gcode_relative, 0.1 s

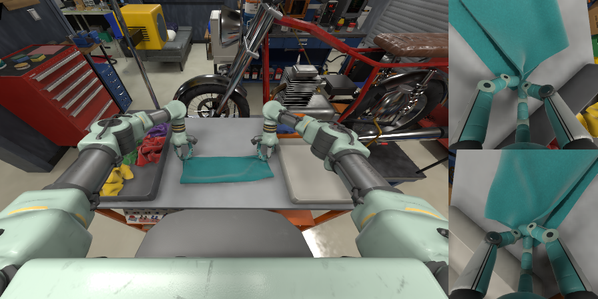R 528 -208 909, -41 0 -91, 91 0 -41, 0, tips 0 -4 145, 7 -6 143, -1 11 143. L 529 206 910, -42 0 -91, -91 0 42, 2, tips 0 -3 145, 13 -9 145, -7 -5 146. Base. Head 0 52. Camera 104 0 1533, 61 0 -79, 0 -100 0

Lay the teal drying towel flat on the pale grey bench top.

T1 G91 G1 X0.0 Y0.0 Z0.0 A0.0 B0.0 C0.0 S29.8
T1 M100 (thumb) 0.0 -6.4 4.5
T1 M100 (index) 6.5 2.5 6.5
T1 M100 (middle) -5.9 3.2 6.7
T2 G91 G1 X0.0 Y0.0 Z0.0 A0.0 B0.0 C0.0 S12.0
T2 M100 (thumb) 0.0 7.0 3.8
T2 M100 (index) 5.0 -2.8 3.6
T2 M100 (middle) -6.0 -3.7 5.0
